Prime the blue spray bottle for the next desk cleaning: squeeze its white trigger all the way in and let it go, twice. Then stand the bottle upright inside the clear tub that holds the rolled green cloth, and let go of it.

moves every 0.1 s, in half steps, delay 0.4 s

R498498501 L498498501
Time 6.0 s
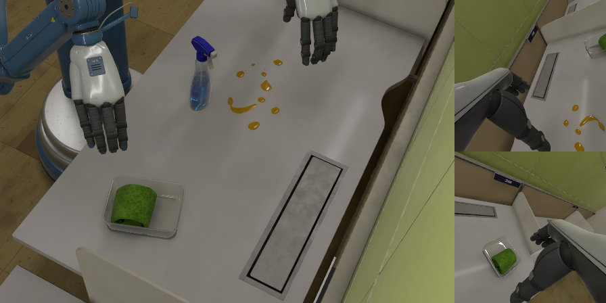C555 R449794474500600500530500405136t521485675i530648677m506649678r482650673l460647646e363811522 L566798551500600500470500595136t521515675i530352677m506351678r482350673l460353646e577805665

hold
Ri501500500m501500500r500485502l500497502
Ri503500500m502500500r501441491l502469509 L495496503
R495498503m503500500r502416458l509424494
Ri503501500r503429424l510414454
Rr501468434l507445436
Rr501494465l501486451
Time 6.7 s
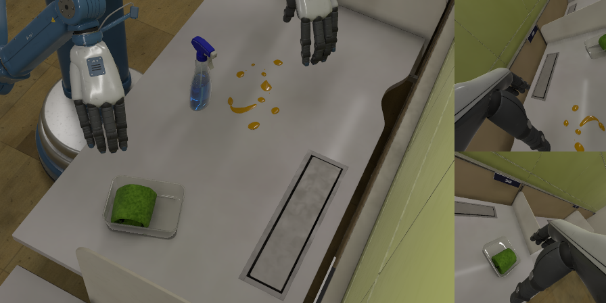C555 R449794474500600500530500405136t521485675i531648677m507649678r482626674l461638650e363811522 L566798551500600500470500595136t521515675i530352677m506351678r482350673l460353646e577805665

Rl501501482
Ri500499500r501500498l501502491
R500500508501498494500t500504501i500496501m500496500r501501499e494504500
R505508522504496484500t500507502i500494501m500493500e477512502
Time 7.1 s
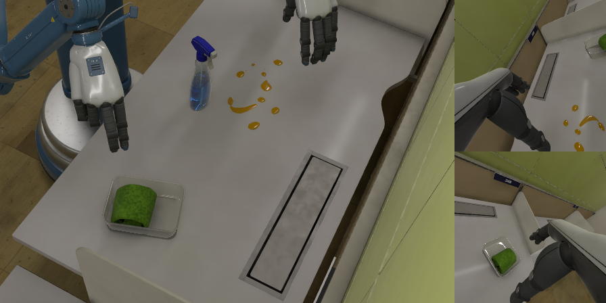C555 R449794474500600500530500405136t521484675i534648677m509649678r485557596l469554594e363811522 L566798551500600500470500595136t521515675i530352677m506351678r482350673l460353646e577805665

R508514535506494477500t500510501i500494499m500490500l500500499e458522504
R512518542509490471500t500510500i500496498m500489500e445526507
R515520547511490466500t500510500m500489500e440530510
R517522548513490464500t500510500i500496499m500489500e453548521
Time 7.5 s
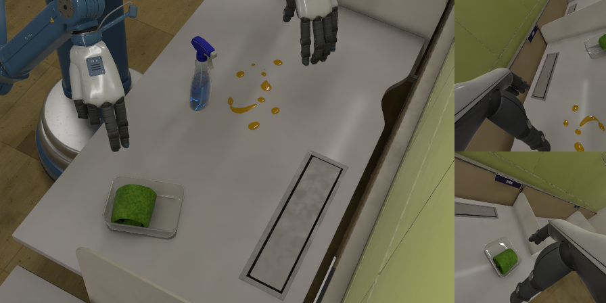C555 R451795476504600501532500405133t521488676i533639680m509645678r486557594l470556585e360813523 L566798551500600500470500595136t521515675i530352677m506351678r482350673l460353646e577805665

R517526546513488464500t500510500i500493500m500490500
R518526544515488467500t500511500i500490500m500489500
R517528546515490467500t500510500i500490500m500495500
R519528548515490465500t500503500i500495500m500495500 L498498501
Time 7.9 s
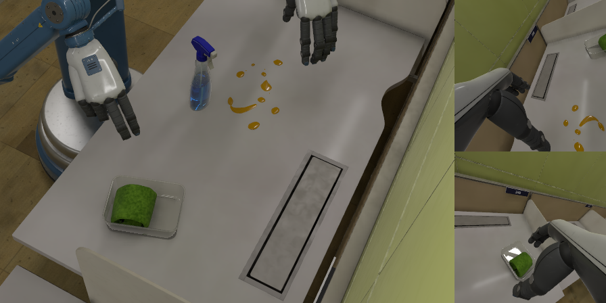C555 R455799486526596509538498408111t522501677i533634678m509631678r486557594l470556585e348820525 L565798551500600500470500595136t521515675i530352677m506351678r482350673l460353646e577806665

R519530548515490467500t500503500i500495500m500497500
R521528549517490467500t500502500i500498500r500500499
R522528551517490467500t500514499i500493500m500493499r500500496l501500497
R522528551517488467500t500501500i500498500m500499500r499500500l501500500
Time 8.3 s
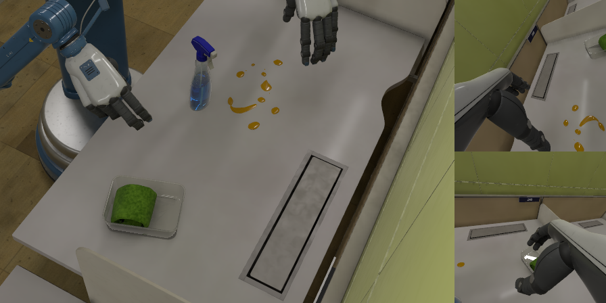C555 R462806497549584522546496411089t522512677i533623678m509621678r486557594l470556585e346836535 L566798551500600500470500595136t521515675i530352677m506351678r482350673l460353646e577806665

R521528549517488467500t500508500i500494500m500496500r500500499l500500499
R521530547518490468500t500493500i500502500m500503500r500500502l500500502
R521532547518490469500m500502500l500500501e491552568
R521530547518490469500e476540556
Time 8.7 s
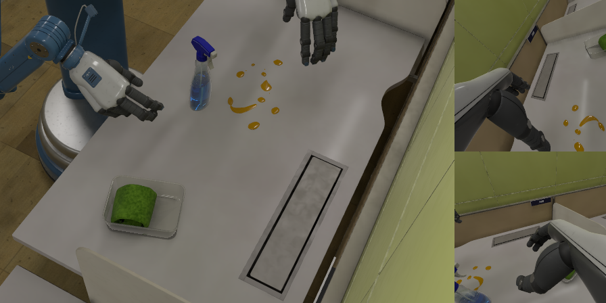C555 R467810507563570534552495414075t522521676i533617678m509616677r486557592l470556583e345852549 L566798551500600500470500595136t521515675i530352677m506351678r482350673l460353646e577806665

R523528547520490468500e483538558
R524528545520490468500e483532551
R528528546520490470500e488528548
R527526548522490470500e496528550
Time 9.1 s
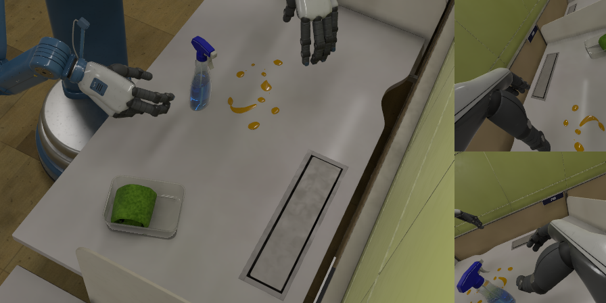C555 R473816518573549547557494418083t522515676i533619678m509619678r486557594l470556585e342862563 L566798551500600500470500595136t521515675i530352677m506351678r482350673l460353646e577805665

R528526546521490472500e496524542
R525524541519492474500e501520537
R524520535516494479500e505514528
R523514533512496486500e500506510
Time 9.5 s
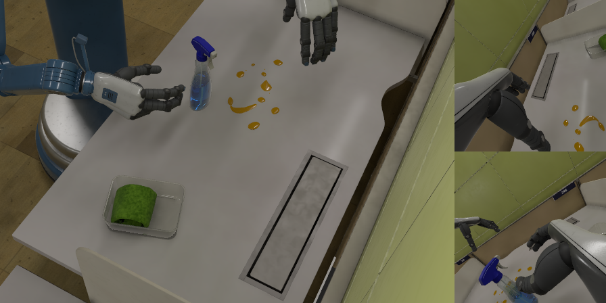C555 R480820528577525559562492422084t522514676i533619678m509619678r486557594l470556585e340869574 L566798551500600500470500595136t521515675i530352677m506351678r482350673l460353646e577805665

R516508525506498493500e497498497
Re499498496
hold
hold
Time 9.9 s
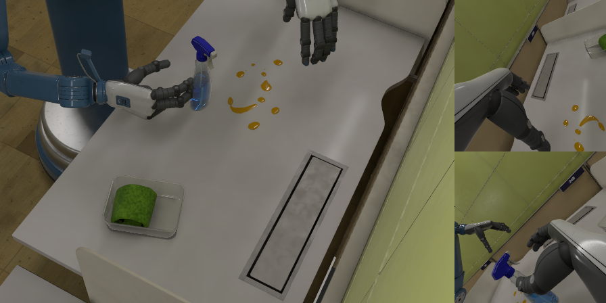C555 R486824536576506565565491425084t522514676i533619678m509619678r486557594l470556585e339872579 L566798551500600500470500595136t521515675i530352677m506351678r482350673l460353646e577806665

hold
R498498501
hold
R495496503
